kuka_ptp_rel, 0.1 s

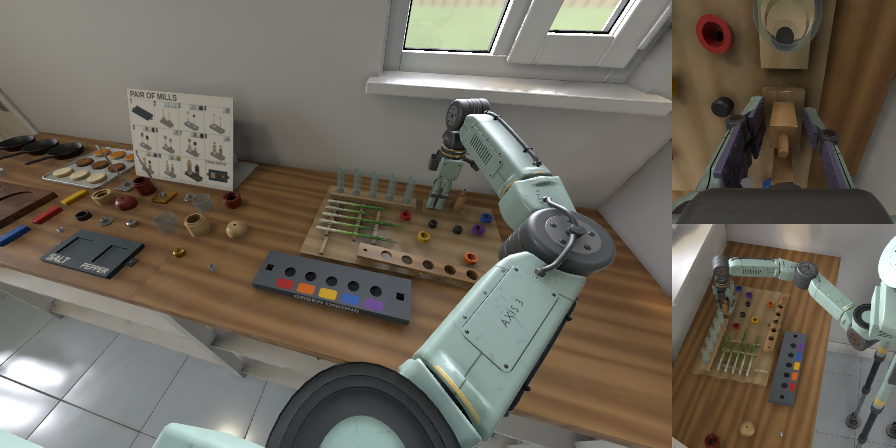R joints 44 98 -85 62 95 -98 -72, 855 -135 55, 0 0 -100, 100 2 0, 44. Torso joints 619. Base. Camera 235 20 501, 68 18 -71, 25 -97 0

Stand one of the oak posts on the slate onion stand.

GRIP(4.0)
